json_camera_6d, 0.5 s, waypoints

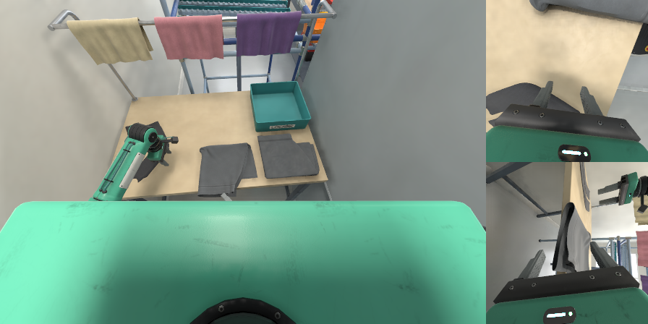R -73 186 759, -63 -46 62, -23 -66 -72, 92. L -370 -20 791, -1 40 92, 0 92 -40, 56. Base. Head 0 62. Camera 786, 0 -47 -88
{"right": {"position": [-0.073, 0.186, 0.759], "rotation": [-0.739, 0.597, -0.313, -0.226, -0.657, -0.719], "gripper": 0.092}, "left": {"position": [-0.370, -0.020, 0.791], "rotation": [1.000, 0.004, 0.005, -0.002, 0.918, -0.396], "gripper": 0.056}, "base": [0.000, 0.000, 0.000], "head": [-0.001, 1.082]}

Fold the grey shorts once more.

{"right": {"position": [-0.074, 0.191, 0.762], "rotation": [-0.730, 0.607, -0.312, -0.218, -0.641, -0.736], "gripper": 0.092}, "left": {"position": [-0.373, -0.019, 0.791], "rotation": [1.000, 0.004, 0.006, -0.001, 0.918, -0.397], "gripper": 0.056}, "base": [0.000, 0.000, 0.000], "head": [-0.002, 1.082]}
